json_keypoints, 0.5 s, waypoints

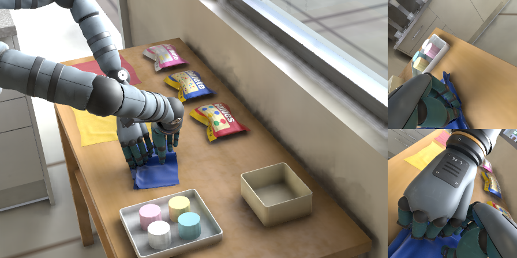R 460 -59 27, -5 4 -100, 18 98 4, 27, tips 15 26 124, 21 67 125, 4 68 125, -13 69 122, -28 71 110. L 390 -47 15, 11 -6 -99, 18 98 -3, 0, tips 13 -42 125, 21 -54 124, 2 -49 126, -13 -47 122, -28 -49 109. Camera 111 -1394 940, 27 81 -52, 93 -35 -6
{"right": {"points": [466.0, -64.3, 146.5, 456.2, -82.1, 26.0, 464.7, -35.8, 27.6], "thumb": [15.3, 25.5, 124.5], "index": [21.0, 67.4, 124.7], "middle": [3.7, 67.8, 125.1], "ring": [-12.7, 69.2, 121.7], "little": [-27.6, 71.3, 109.5]}, "left": {"points": [376.7, -40.2, 134.2, 392.2, -37.0, 14.9, 388.6, -56.6, 15.5], "thumb": [13.0, -41.5, 124.8], "index": [20.6, -53.6, 124.1], "middle": [1.7, -49.0, 126.2], "ring": [-12.6, -46.9, 121.8], "little": [-28.1, -49.1, 108.8]}}

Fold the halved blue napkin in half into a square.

{"right": {"points": [465.6, -64.4, 130.5, 456.0, -82.6, 9.9, 464.8, -35.2, 11.7], "thumb": [15.4, 24.9, 124.8], "index": [21.0, 68.3, 124.5], "middle": [4.4, 67.9, 125.3], "ring": [-12.8, 69.2, 121.8], "little": [-27.5, 71.1, 109.5]}, "left": {"points": [374.4, -40.0, 129.1, 389.3, -36.8, 9.6, 385.7, -56.5, 10.3], "thumb": [19.2, -75.2, 108.2], "index": [19.8, -40.3, 118.1], "middle": [4.8, -38.3, 120.3], "ring": [-12.6, -47.4, 121.8], "little": [-27.9, -49.0, 108.7]}}
